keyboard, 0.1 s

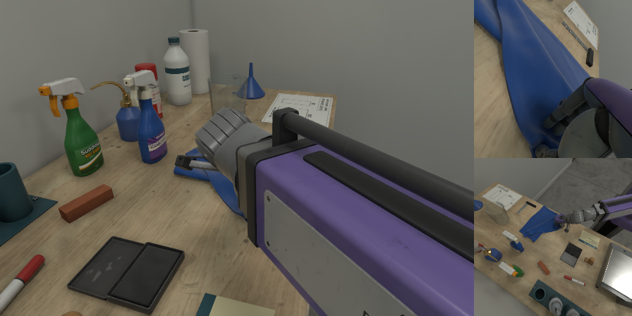R 31 388 470, 10 99 -5, 37 1 93, 21, tips 14 27 122, 21 63 123, 4 63 123, -13 61 119, -27 65 108. Camera 405, -1 50 86, 100 1 0

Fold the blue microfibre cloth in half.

> d1 w1 x9 thumb 0 1 0 middle 0 -2 0 ring 0 -1 0 little 0 -1 0
